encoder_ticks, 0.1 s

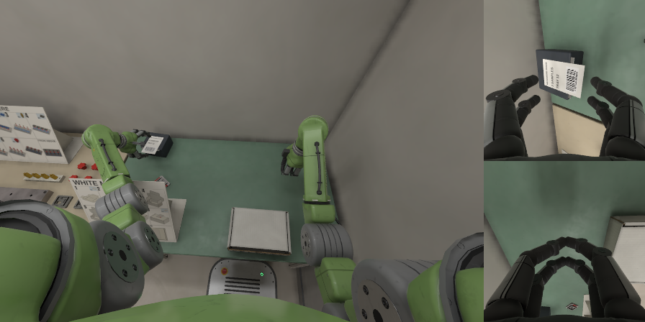R joints -3 -17 72 60 62 -144 -117, 497 -156 1045, 6 9 -99, -100 2 -6, 0, tips 18 -3 146, 18 7 146, -18 6 146, -18 -3 146. L joints 40 21 34 41 50 -87 -22, 621 525 993, 55 -5 -84, -83 8 -55, 81, tips 18 48 147, 18 -48 146, -18 -49 146, -18 48 147. Torso joints 842. Base. Head 4 56. Camera 104 6 1677, 56 4 -83, 7 -100 0
2017,1851,2870,2728,2757,407,717,0,18,-3,146,18,7,146,-18,6,146,-18,-3,146,2506,2292,2431,2519,2614,1054,1795,81,18,48,147,18,-48,146,-18,-49,146,-18,48,147,842,0,0,2048,2093,2686

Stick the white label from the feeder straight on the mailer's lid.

2016,1853,2869,2727,2757,407,718,0,18,22,130,18,-29,121,-18,-28,121,-18,32,120,2505,2295,2428,2518,2612,1058,1795,82,18,49,147,18,-49,146,-18,-49,146,-18,49,147,842,0,0,2048,2093,2686
